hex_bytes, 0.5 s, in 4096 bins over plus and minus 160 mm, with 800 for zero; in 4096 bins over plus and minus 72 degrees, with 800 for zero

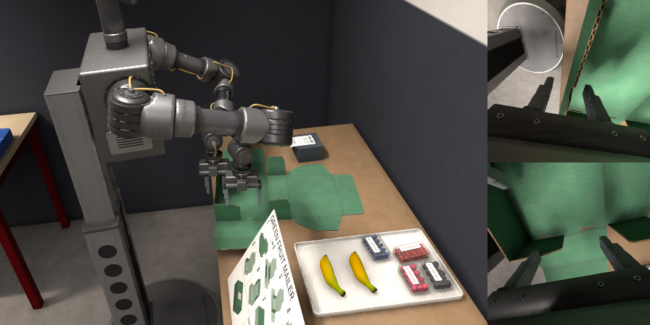R -54 963 1217, -1 100 0, 100 1 -1, 100. L -159 998 1337, 0 99 -17, 100 0 -1, 51. Base. Camera 1835, -3 55 84, 100 5 0

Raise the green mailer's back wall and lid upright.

7E08AB6AD80080080016D800800800800800800FFF800800800
